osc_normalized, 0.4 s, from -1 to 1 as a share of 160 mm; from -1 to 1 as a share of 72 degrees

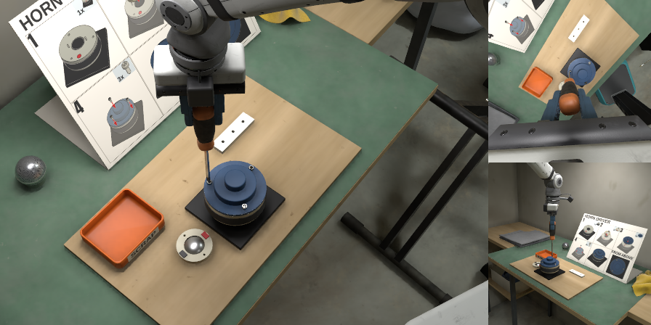R 522 290 255, 0 0 -100, -40 -91 0, 29. Camera 0 494 1014, 48 -24 -84, -45 -89 1

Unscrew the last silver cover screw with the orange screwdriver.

[0.003, -0.009, -0.004, 0.002, -0.001, -0.690, 0.99]
